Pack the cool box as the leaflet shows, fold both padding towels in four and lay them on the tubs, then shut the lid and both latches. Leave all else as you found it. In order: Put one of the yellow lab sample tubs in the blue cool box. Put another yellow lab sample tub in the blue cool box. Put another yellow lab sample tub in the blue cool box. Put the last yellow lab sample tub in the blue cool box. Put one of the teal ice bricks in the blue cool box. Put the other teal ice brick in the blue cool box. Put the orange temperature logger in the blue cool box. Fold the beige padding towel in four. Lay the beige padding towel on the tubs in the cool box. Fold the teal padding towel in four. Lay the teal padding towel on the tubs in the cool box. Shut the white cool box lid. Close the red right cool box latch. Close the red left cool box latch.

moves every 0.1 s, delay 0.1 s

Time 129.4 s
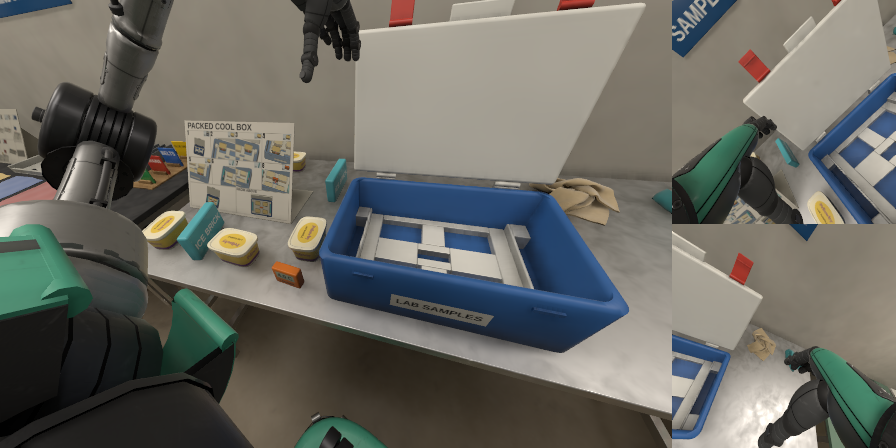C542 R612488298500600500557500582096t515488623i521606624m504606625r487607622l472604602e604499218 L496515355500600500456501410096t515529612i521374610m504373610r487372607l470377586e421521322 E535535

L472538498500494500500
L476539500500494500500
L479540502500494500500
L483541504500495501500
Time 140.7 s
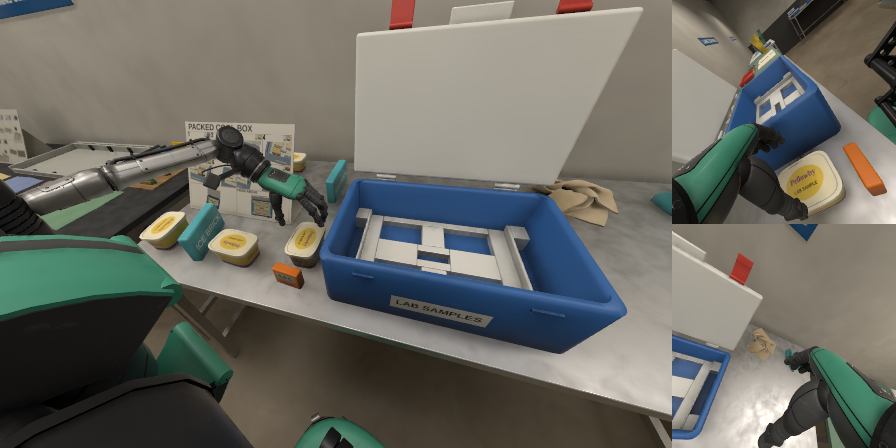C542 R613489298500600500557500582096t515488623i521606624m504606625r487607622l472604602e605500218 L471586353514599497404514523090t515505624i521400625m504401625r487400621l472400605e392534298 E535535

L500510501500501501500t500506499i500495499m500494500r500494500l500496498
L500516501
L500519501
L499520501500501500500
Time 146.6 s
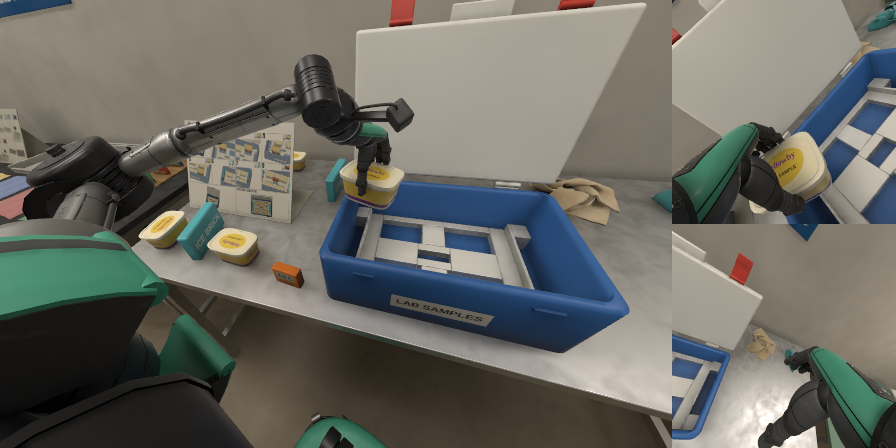C542 R612488298500600500557500582096t515488623i521606624m504606625r487607622l472604602e604499218 L516560354507599511447513416077t514498626i521406626m504407626r487405621l473407608e413534319 E535535

L539514503501484501500
L539523502501486501500
L532524502500489500500
L522518503500492500500
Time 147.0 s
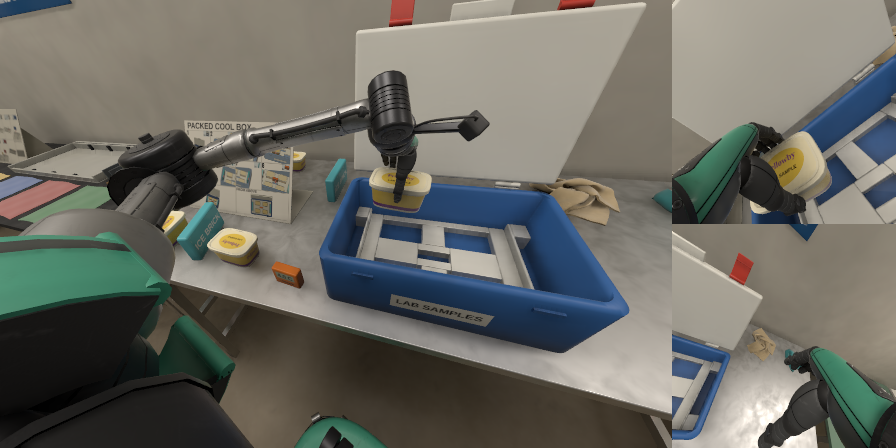C542 R612488298500600500557500582096t515488623i521606624m504606625r487607622l472604602e604499218 L532567355504599512467513406077t515498626i521406626m504407626r487405621l473407608e434536328 E535535

L511508502
L503502500
hold
hold
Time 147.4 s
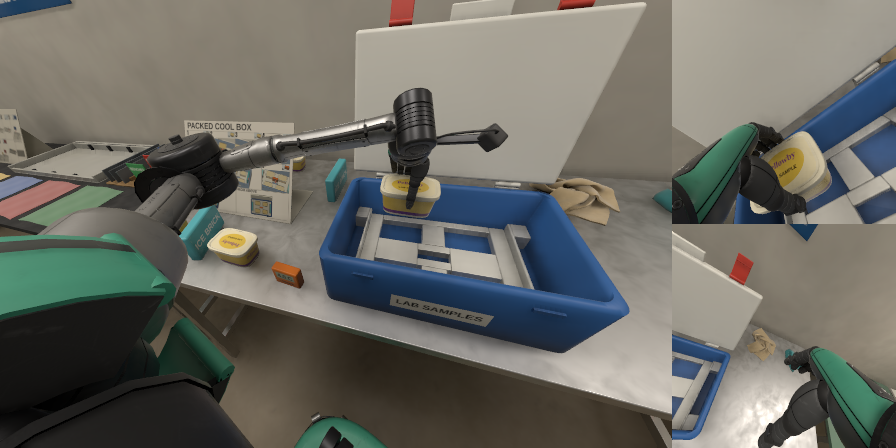C542 R612488298500600500557500582096t515488623i521606624m504606625r487607622l472604602e604499218 L536570356503599512472513405077t515498626i521406626m504407626r487405621l473407608e442538330 E535535

hold
hold
L500504500500499500500
L500511500e500501500
L500521500500498500500e500504500
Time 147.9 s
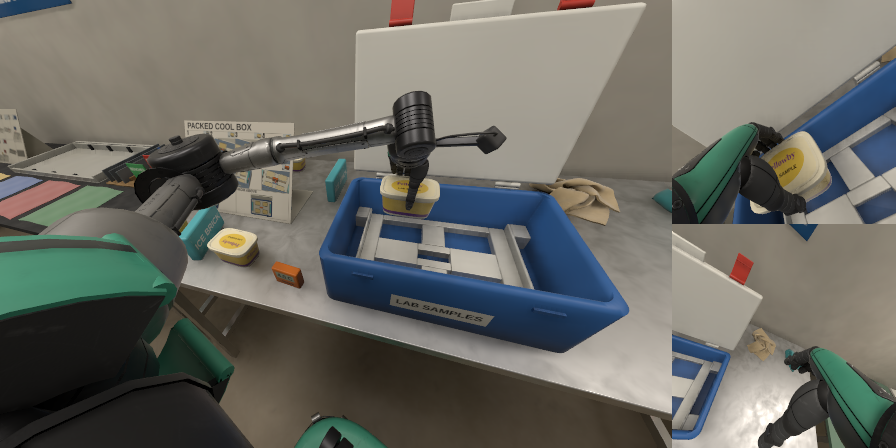C542 R612488298500600500557500582096t515488623i521606624m504606625r487607622l472604602e604499218 L536572356503599513472513405077t515498626i521406626m504407626r487405621l473407608e442538330 E535535

L499526501500497500500
L499529502
L499528503500498500500
L499524502
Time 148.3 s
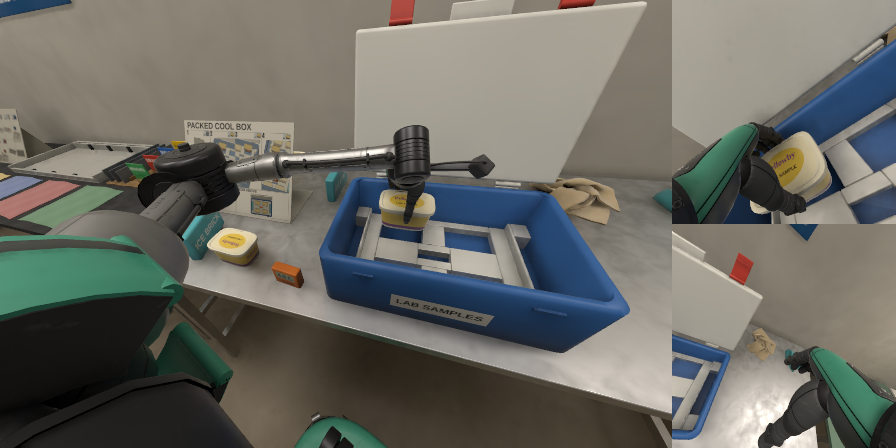C542 R612488298500600500557500582096t515488623i521606624m504606625r487607622l472604602e604499218 L536583357503599512475513404077t515498626i521406626m504407626r487405621l473407608e442541329 E535535

L500517501
L500508500
hold
hold
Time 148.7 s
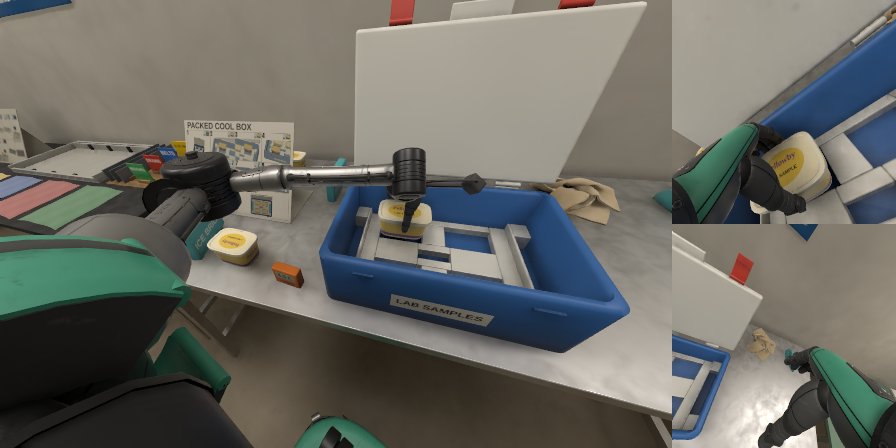C542 R612488298500600500557500582096t515488623i521606624m504606625r487607622l472604602e604499218 L536590358503599513476513404077t515498626i521406626m504407626r487405621l473407608e442544329 E535535

hold
L500499500
L500500500
L499502501
L499503501
L500503501
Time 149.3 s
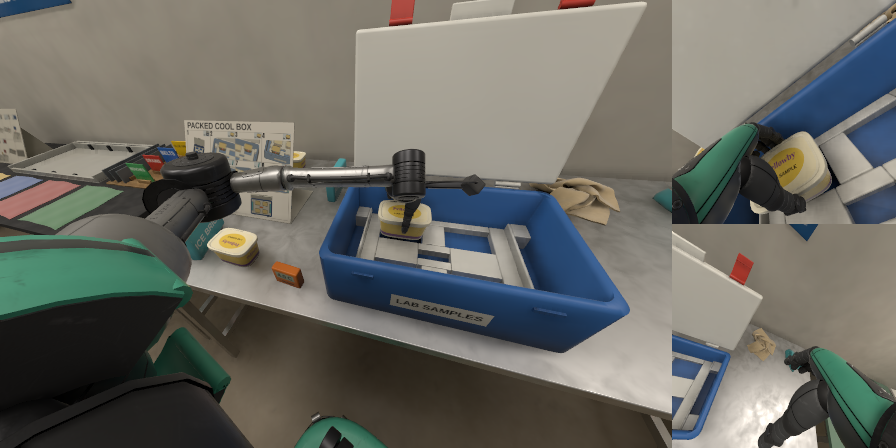C542 R612488298500600500557500582096t515488623i521606624m504606625r487607622l472604602e604499218 L536590358503599512476513404077t515498626i521406626m504407626r487405621l473407608e442545329 E535535

L501503500
L501504500
L500505500
L500505499
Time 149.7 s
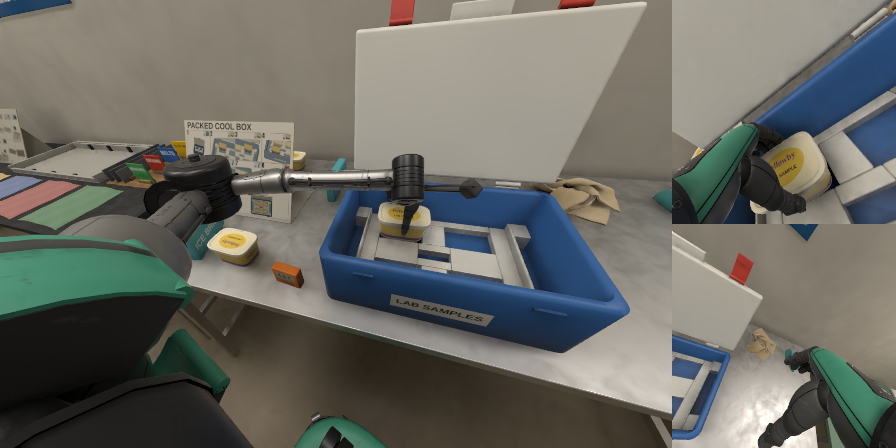C542 R612488298500600500557500582096t515488623i521606624m504606625r487607622l472604602e604499218 L536592359503599513476513404077t515498626i521406626m504407626r487405621l473407608e442546329 E535535

L500498500
L500498499
hold
hold
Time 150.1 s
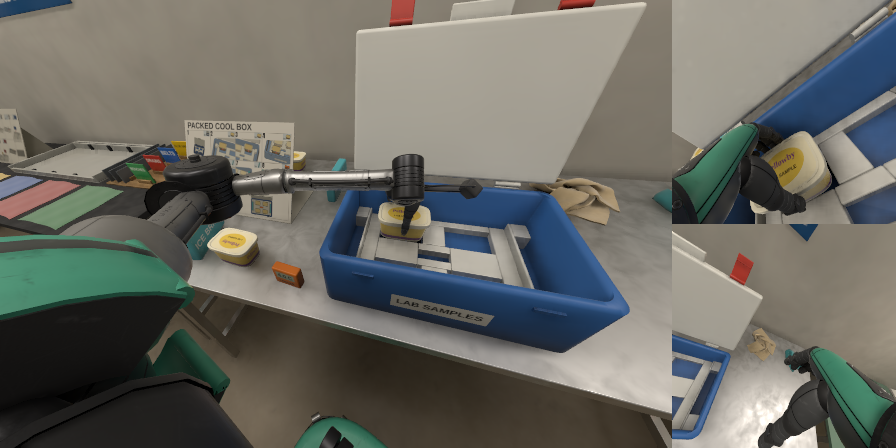C542 R612488298500600500557500582096t515488623i521606624m504606625r487607622l472604602e604499218 L536592359503599512476513404077t515498626i521406626m504407626r487405621l473407608e442546329 E535535

hold
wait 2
L500499500
L501499501
hold
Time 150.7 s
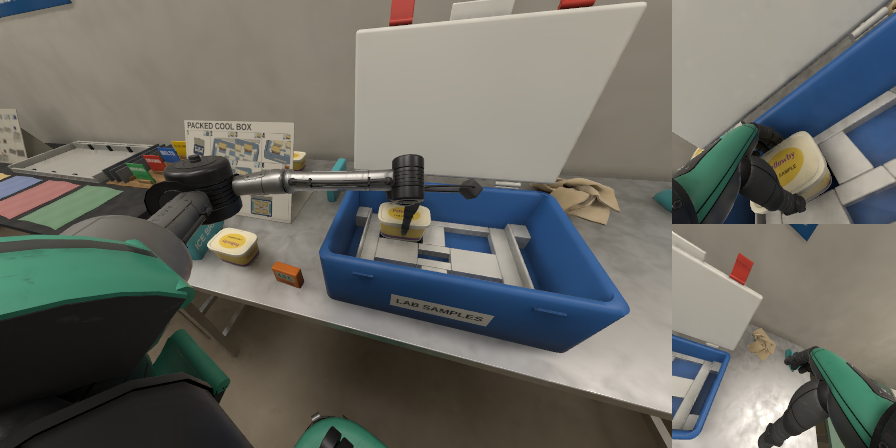C542 R612488298500600500557500582096t515488623i521606624m504606625r487607622l472604602e604499218 L536593359503599512476513404077t515498626i521406626m504407626r487405621l473407608e442546329 E535535

L501500502
L501502502
L501504502
L500506502
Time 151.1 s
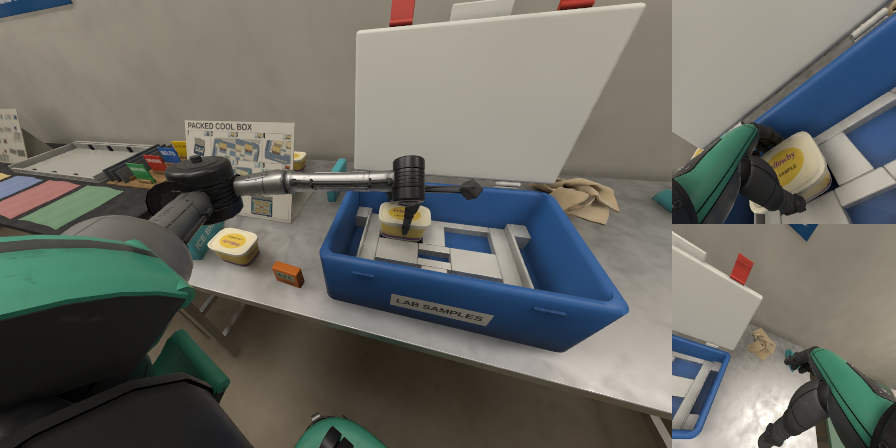C542 R612488298500600500557500582096t515488623i521606624m504606625r487607622l472604602e604499218 L536593359503599513476514404077t515498626i521406626m503408626r487405621l473407608e443546329 E535535

L500499501500500500500
hold
hold
hold
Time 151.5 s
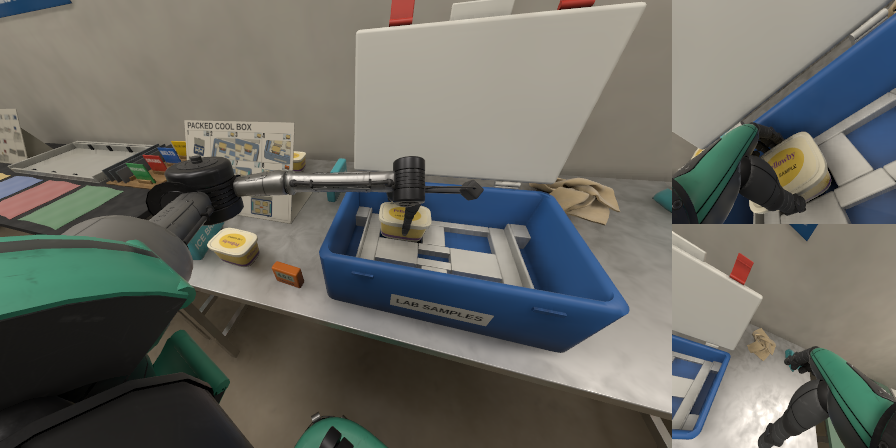C542 R612488298500600500557500582096t515488623i521606624m504606625r487607622l472604602e604499218 L536593359504599514477514404077t515498626i521406626m503408626r487405621l473407608e443546329 E535535

hold
hold
L500498502500501500500i499515501r501507501
L499498502501501500500
L499497501503500499500
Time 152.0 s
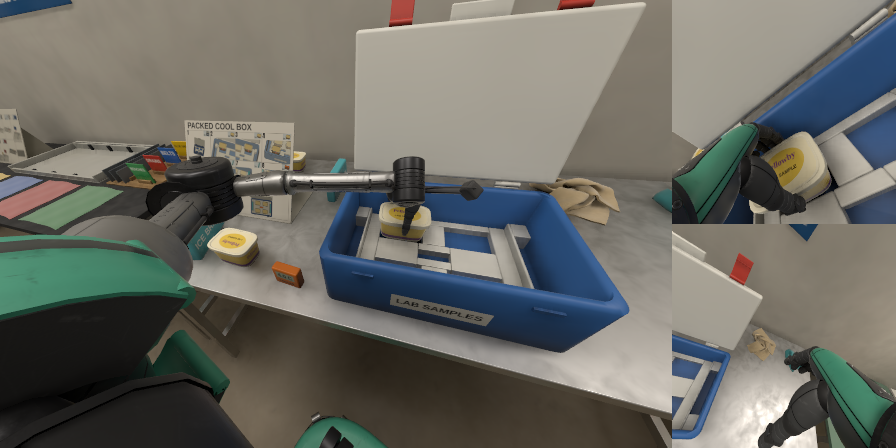C542 R612488298500600500557500582096t515488623i521606624m504606625r487607622l472604602e604499218 L536593359504599514476514404077t515498626i521406626m503408626r487405621l473407608e443546329 E535535

L499496500505500499500
L500495499504500499500m501503499r500505500
L500495499503500499500
hold
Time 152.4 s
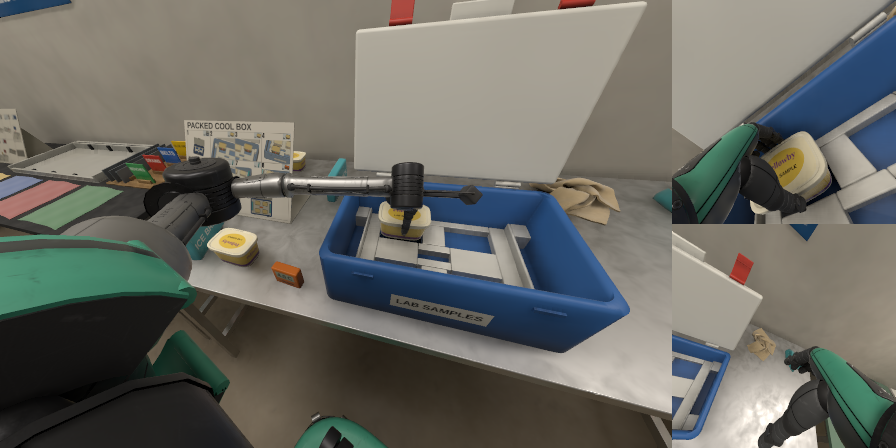C542 R612488298500600500557500582096t515488623i521606624m504606625r487607622l472604602e604499218 L536592359505598519476519405077t516498626i521406626m504408626r487406622l473407608e442546329 E535535

hold
L500499500
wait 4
L499500500
L499502500
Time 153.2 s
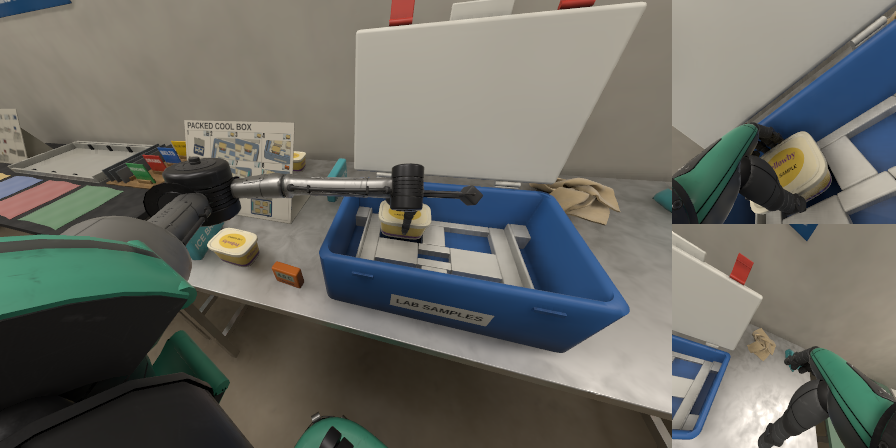C542 R612488298500600500557500582096t515488623i521606624m504606625r487607622l472604602e604499218 L536592359505598520476521405077t515498626i521406626m504408625r487406622l473407608e442546329 E535535

L500504500
L500504500
L500504500
L500504500
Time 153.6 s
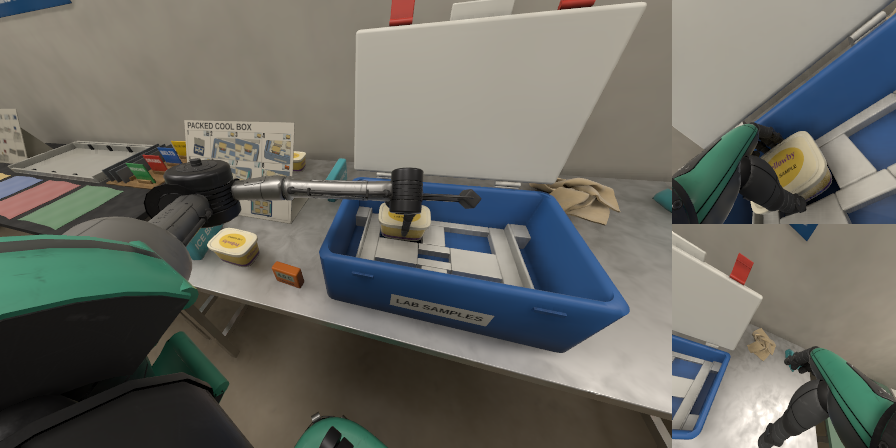C542 R612488298500600500557500582096t515488623i521606624m504606625r487607622l472604602e604499218 L536593359505598520476521405077t515498626i521406626m504408625r487406622l473407608e442547329 E535535

L500506500
L500508500
L500499500500500500500
hold
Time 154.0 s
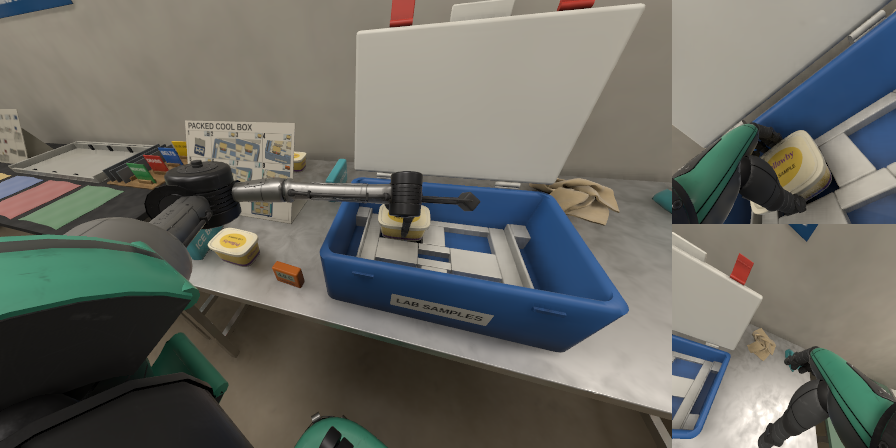C542 R612488298500600500557500582096t515488623i521606624m504606625r487607622l472604602e604499219 L536594359506598521477522405077t515498626i520406626m504408625r487406621l473407608e442548329 E535535

L501498501499500501500
hold
hold
Lt499480500m499503500r501506501
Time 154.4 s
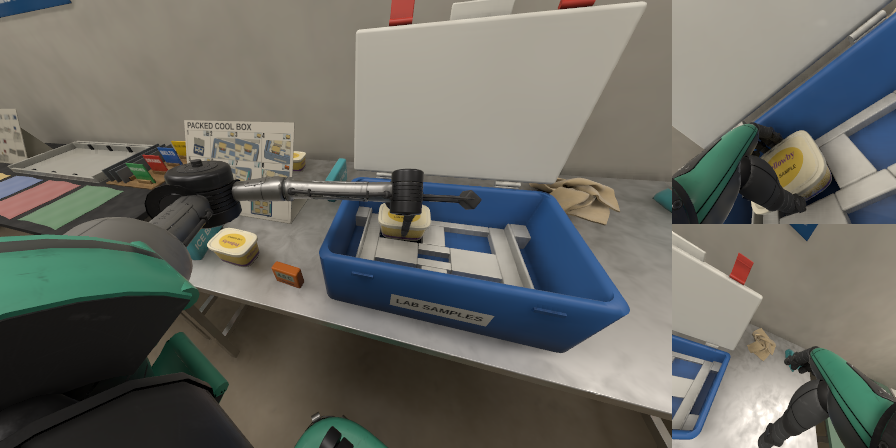C542 R612488298500600500557500582096t515488623i521606624m504606625r487607622l472604602e604499218 L536594359505598521477521405077t515498626i520406626m505408625r487406621l473407608e442548329 E535535

hold
L499499499
L499499498
L499499497499499500500i501514501r501504500
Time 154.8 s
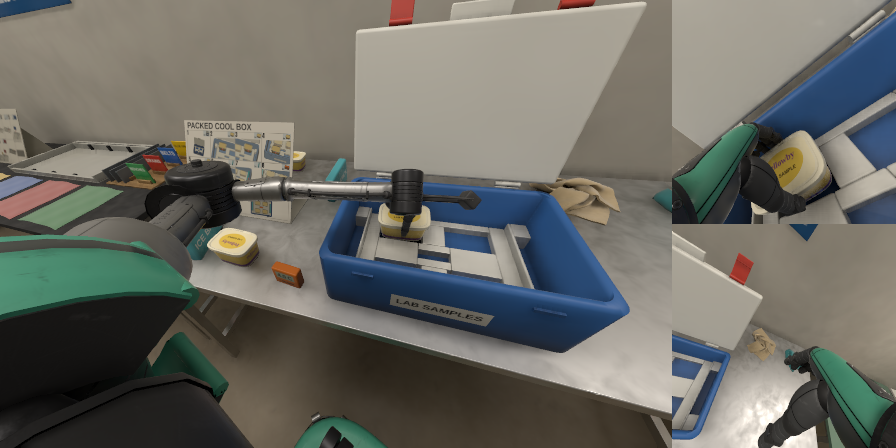C542 R612488298500600500557500582096t515488623i521606624m504606625r487607622l472604602e604499218 L536594359505598521476521405076t515498625i520406626m504408625r487406622l473407608e442548329 E535535

L499499496
L500500497
L500502499
L500504499
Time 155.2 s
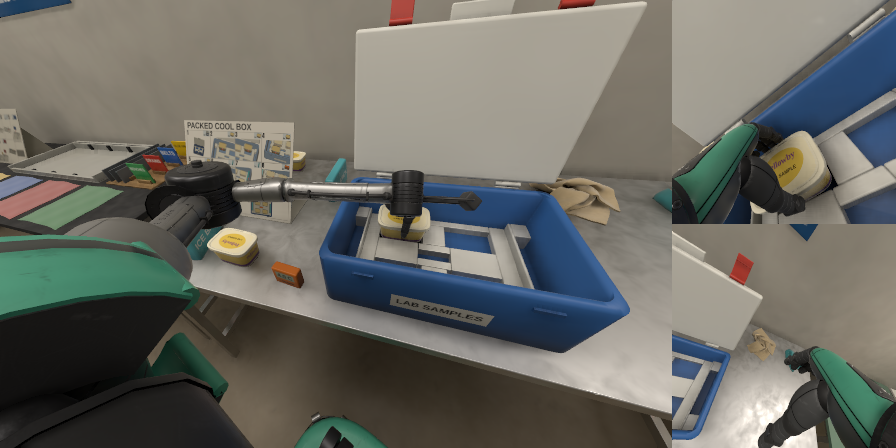C542 R612488298500600500557500582096t515488623i521606624m504606625r487607622l472604602e604499218 L536594358505598520477520405076t514498625i521406626m504408625r488406622l473407608e442548328 E535535

L499504499
L499504499
L499504499
L499504499t501481501i499515501r499505500
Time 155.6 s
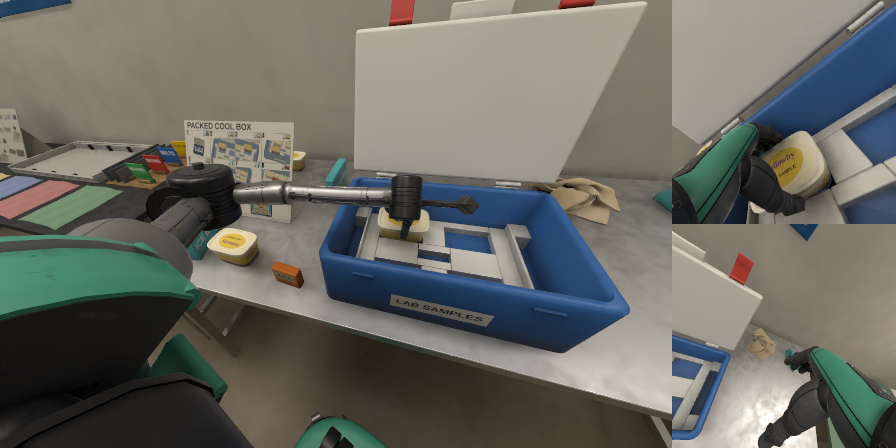C542 R612488298500600500557500582096t515488623i521606624m504606625r487607622l472604602e604499218 L536596358505598520477521405076t514497625i522406626m504407625r488405622l473407608e442549328 E535535

L499504499
L500506499
L500507500
L500499500500500500500t503481501r500506501
